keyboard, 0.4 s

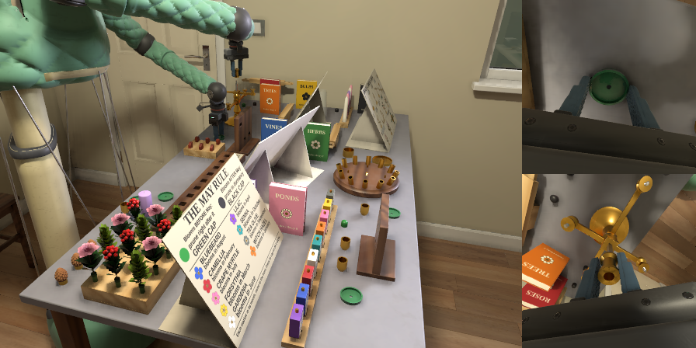R -117 495 1977, 0 100 0, -88 0 -47, 25. L -196 735 1770, 0 100 0, 29 0 96, 54. Base. Camera 750, 0 47 88, 100 0 0

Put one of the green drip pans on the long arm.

R> a2 f8 w3 x9 L> x9
